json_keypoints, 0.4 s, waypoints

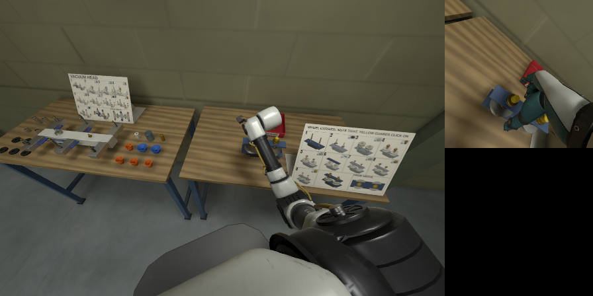R 500 -385 145, 0 0 -100, 89 -46 0, 72, tips 15 -12 123, 15 106 124, 7 44 74, -10 40 66, -22 39 59. Base. Head -22 50. Camera 63 -33 692, 59 -24 -77, -37 -93 0
{"arm": {"points": [499.6, -385.2, 265.0, 459.0, -364.1, 144.9, 540.3, -406.6, 145.0], "thumb": [15.0, -11.9, 122.8], "index": [15.3, 106.0, 123.6], "middle": [6.6, 43.8, 73.6], "ring": [-10.0, 39.9, 65.8], "little": [-21.6, 39.2, 59.2]}, "base": [0.0, 0.0, 0.000], "head": [-0.384, 0.872]}

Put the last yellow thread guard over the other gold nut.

{"arm": {"points": [502.9, -374.1, 311.7, 462.4, -353.0, 191.6, 543.7, -395.4, 191.8], "thumb": [15.1, -12.0, 122.8], "index": [15.3, 105.9, 123.7], "middle": [6.6, 43.8, 73.7], "ring": [-10.1, 39.8, 65.8], "little": [-21.5, 39.2, 59.2]}}
